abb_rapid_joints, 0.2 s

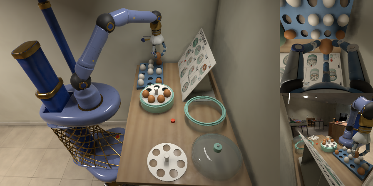R joints -37 36 9 73 -5 71 -18, 458 370 145, 0 0 -100, 43 90 0, 37, tips 0 -27 146, 23 12 147, -23 13 147. Torso joints 454. Base. Camera 582 -702 780, -20 71 -67, 98 15 -13
MoveAbsJ [-37.4,35.8,8.8,73.5,-5.3,71.2,-18.0], vmax, fine, tool0;
g_MoveTo 36.5;
Set_thumb [0.0,-26.6,146.4];
Set_index [23.0,12.4,146.8];
Set_middle [-22.6,12.7,146.9];
Set_torso [454.3];
Set_base [0.0,0.0,0.0];

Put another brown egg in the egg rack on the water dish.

MoveAbsJ [-34.6,32.8,8.8,75.4,-4.8,72.3,-20.7], vmax, fine, tool0;
g_MoveTo 21.6;
Set_thumb [0.0,-20.9,144.5];
Set_index [14.0,7.9,143.6];
Set_middle [-12.9,7.6,143.4];
